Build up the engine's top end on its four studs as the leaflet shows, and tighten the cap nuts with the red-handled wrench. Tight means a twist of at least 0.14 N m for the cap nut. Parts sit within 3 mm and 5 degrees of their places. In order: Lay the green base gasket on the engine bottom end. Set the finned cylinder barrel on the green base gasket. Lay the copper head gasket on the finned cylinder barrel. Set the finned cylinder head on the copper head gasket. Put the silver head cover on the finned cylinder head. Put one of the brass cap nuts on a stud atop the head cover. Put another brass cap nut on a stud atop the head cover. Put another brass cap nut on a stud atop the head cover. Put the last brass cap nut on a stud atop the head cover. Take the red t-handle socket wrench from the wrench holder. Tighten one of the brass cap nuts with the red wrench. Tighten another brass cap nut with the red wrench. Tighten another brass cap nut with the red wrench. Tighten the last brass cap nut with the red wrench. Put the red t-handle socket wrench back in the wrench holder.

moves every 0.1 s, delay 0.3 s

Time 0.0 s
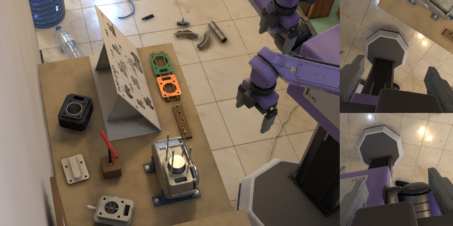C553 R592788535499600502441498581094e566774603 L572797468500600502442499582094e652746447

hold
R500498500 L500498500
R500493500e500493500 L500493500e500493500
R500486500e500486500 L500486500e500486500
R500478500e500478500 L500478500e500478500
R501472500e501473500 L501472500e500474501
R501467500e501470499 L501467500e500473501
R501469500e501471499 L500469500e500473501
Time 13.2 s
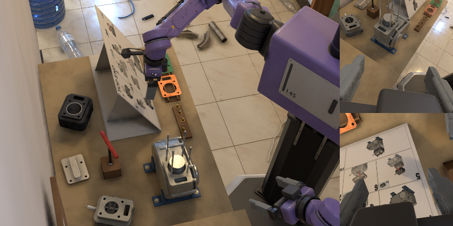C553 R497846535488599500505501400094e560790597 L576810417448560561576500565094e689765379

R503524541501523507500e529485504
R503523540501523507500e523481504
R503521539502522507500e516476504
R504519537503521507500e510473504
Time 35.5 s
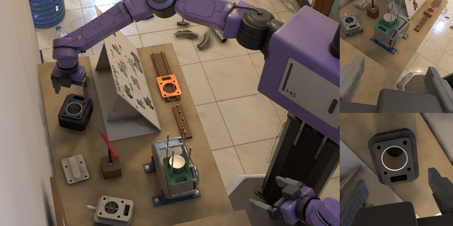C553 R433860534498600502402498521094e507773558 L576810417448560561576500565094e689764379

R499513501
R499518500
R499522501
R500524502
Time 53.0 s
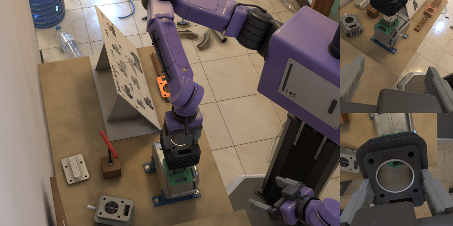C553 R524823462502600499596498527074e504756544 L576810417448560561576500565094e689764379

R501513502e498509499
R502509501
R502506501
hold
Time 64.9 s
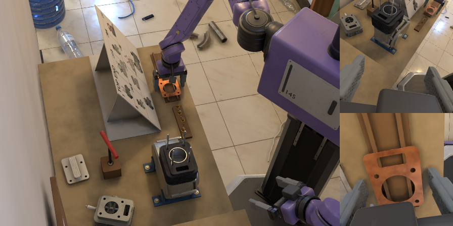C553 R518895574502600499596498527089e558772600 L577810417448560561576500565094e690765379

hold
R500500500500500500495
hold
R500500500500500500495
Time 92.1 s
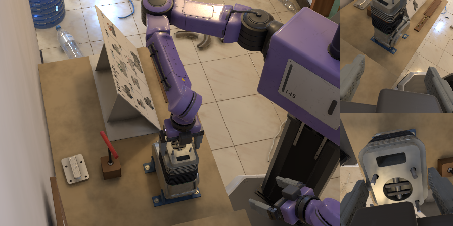C553 R521831464497600501404497472094e503771544 L577810417448560561576500565094e689765379

hold
hold
R501495500
R501490500
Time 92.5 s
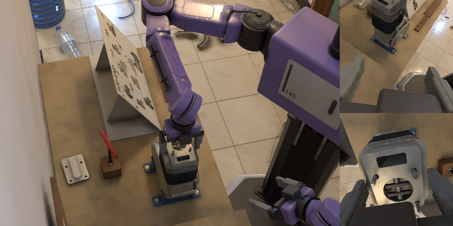C553 R521831464497600501404497472094e503771544 L576810417448560561576500565094e689765379

R500480500
R497472500
R491466501
R483467503
R471474506500499500500
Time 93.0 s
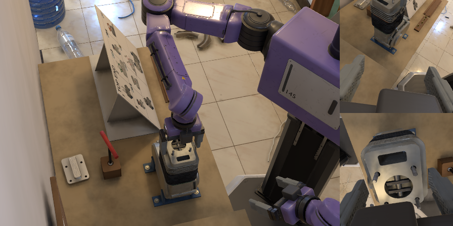C553 R521827464497600501404497472094e503769545 L576810417448560561576500565094e689765379

R461483508500498500460
R451492508500498500460
R446497507500498500460
R444500506500498500483
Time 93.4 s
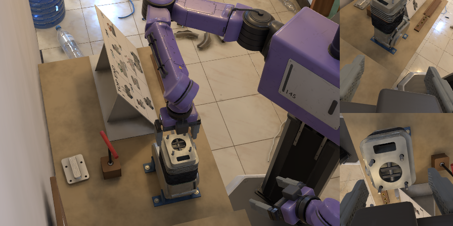C553 R515817465497600500404497471094e504766548 L577810417448560561576500565094e689765379

R443502506
R444505509500498501500
R444509513
R446514515500498501500
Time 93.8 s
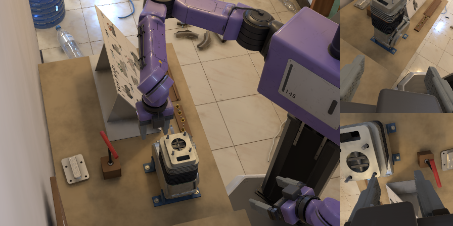C553 R497816466498600500405498469046e504766550 L576810417448560561576500565094e689765379

R447517516500498500500
R449520515500498500500
R450522515500498501500e498508494
R451525515500498501500
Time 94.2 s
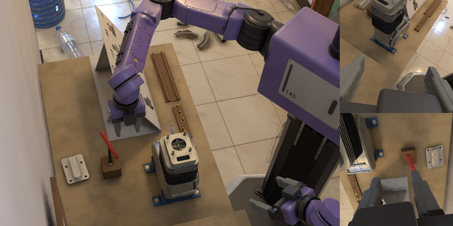C553 R478819470498600500406498467046e504767550 L577810417448560561576500565094e689765379

R451527515500498501500
R452526514500498501500
R454527514
R460532511500499501500
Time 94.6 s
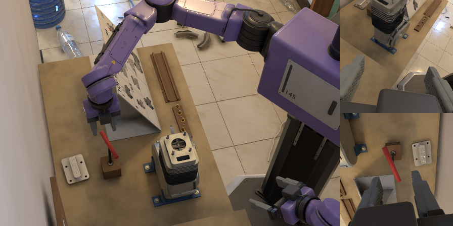C553 R461827475498600500407499465046e503769547 L577810417448560561576500565094e690766379

R466538509500499501500
R474544505
R480547503
R486548502
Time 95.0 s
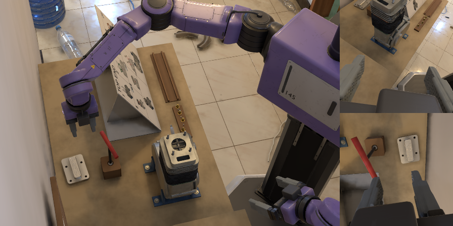C553 R446836479498600500407499463046e502772540 L576810417448560561576500565094e690766379

R489545501
R492536501
R495525500
R498513500
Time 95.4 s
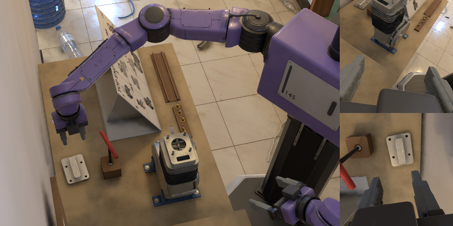C553 R439852480498600500407498463046e501778533 L576810417448560561576500565094e690766379

hold
hold
hold
hold
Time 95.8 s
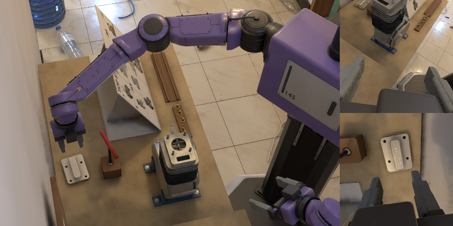C553 R438860480498600500407498462046e501781530 L576810417448560561576500565094e690766379

hold
R499501499
hold
hold
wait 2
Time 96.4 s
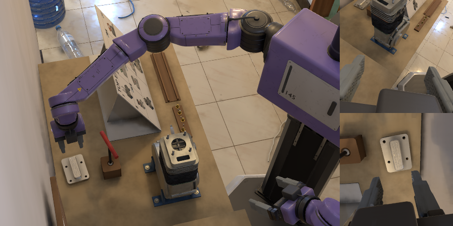C553 R437860480497600500407498463046e501781530 L576810417448560561576500565094e690766379

R500504500e501507500 L500505500
R500512500e501514500 L500513500e500511500
R500523501e501523499 L500523500e500520500
R499529501e500526498 L500529500e500525500
R499531500e500528499 L500530500e500527500
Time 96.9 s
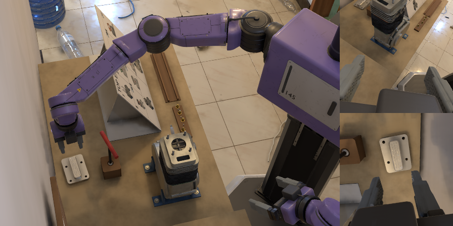C553 R437861480497600500407498463046e502783530 L576811417448560561576500565094e689767379

R500529500e500528500 L500529500e500528500
R501527500e500528500 L500527500e500528500
R501523500e500524501 L500523500e500524500
R500517500e500520502 L501517500e501522501
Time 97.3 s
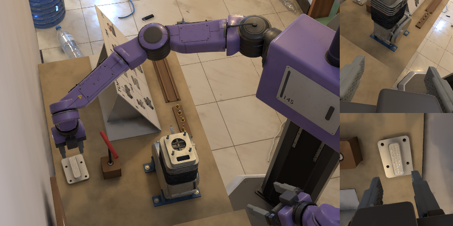C553 R437870480497600500407498463046e502792529 L576820417448560561576500565094e689776379

hold
hold
L500500500
hold
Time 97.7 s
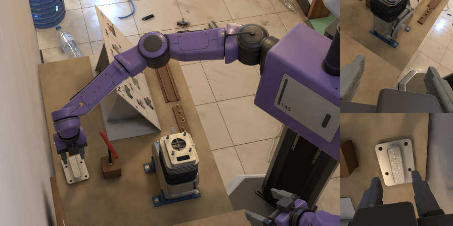C553 R437878480497600500407498462046e502799530 L576828417448560561576500565094e690783379

hold
hold
R501502500
R501505500
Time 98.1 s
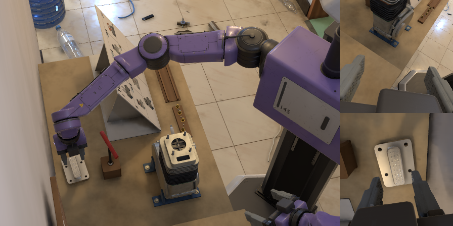C553 R437878480497600500407498463046e502799530 L576828417448560561576500565094e690783379

R501509500
R500514500
R499517500
R499518500
R499520501
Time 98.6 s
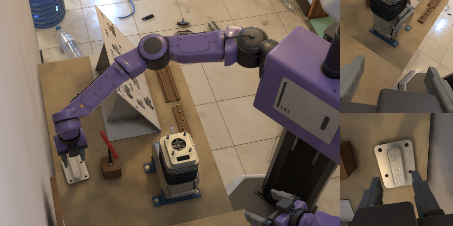C553 R438880480497600500407498463046e502801529 L577828417448560561576500565094e690783379

R499520501
R500520501
R500519501
R500515501
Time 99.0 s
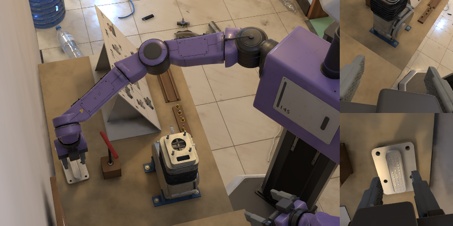C553 R437886480498600500407498463046e502804526 L576828417448560561576500565094e690783379

R500510500
hold
hold
hold
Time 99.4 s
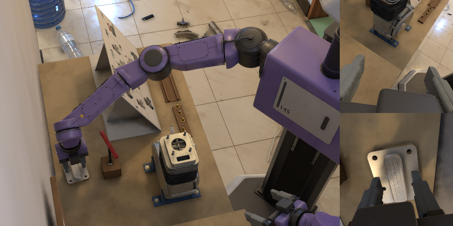C553 R437892480498600500407498463046e503807523 L576828417448560561576500565094e690783379

hold
R500502499
R500504498
hold
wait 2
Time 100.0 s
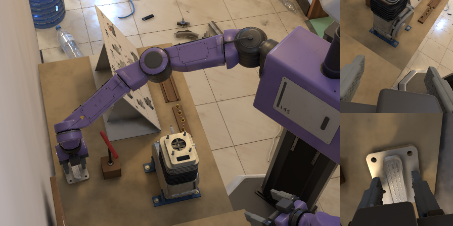C553 R437893480497600500407498463046e503808523 L576828417448560561576500565094e690783379

R500500500500500500492
hold
hold
R500500500500500500492
